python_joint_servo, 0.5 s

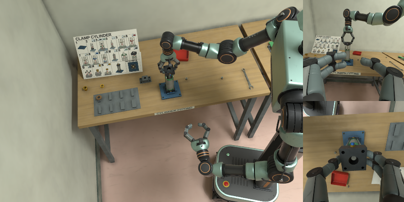R joints 40 2 62 2 -103 -22, 618 -252 1071, 0 0 -100, 93 36 0, 54, tips 0 -36 145, 12 35 146, -12 36 146. L joints -11 11 84 114 -73 -20, 422 94 1080, 37 -92 11, -93 -37 0, 29, tips 0 24 129, 12 -23 131, -12 -23 131. Torso joints 943. Base. Camera 395 754 2317, 19 -52 -84, -97 -21 -9
right.servo_j([0.705, 0.031, 1.085, 0.029, -1.791, -0.388])
right.gripper.move(0.054)
right.move_thumb(0.000, -0.036, 0.145)
right.move_index(0.012, 0.035, 0.146)
right.move_middle(-0.012, 0.036, 0.146)
left.servo_j([-0.189, 0.190, 1.460, 1.982, -1.266, -0.351])
left.gripper.move(0.029)
left.move_thumb(0.000, 0.024, 0.129)
left.move_index(0.012, -0.023, 0.131)
left.move_middle(-0.012, -0.023, 0.131)
torso.move(0.943)
base.move(0.000, 0.000, 0.000)

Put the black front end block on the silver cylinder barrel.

right.servo_j([0.701, 0.028, 1.065, 0.025, -1.766, -0.386])
right.gripper.move(0.039)
right.move_thumb(0.000, -0.014, 0.139)
right.move_index(0.012, 0.017, 0.142)
right.move_middle(-0.012, 0.017, 0.142)
left.move_index(0.012, -0.022, 0.131)
left.move_middle(-0.012, -0.023, 0.130)
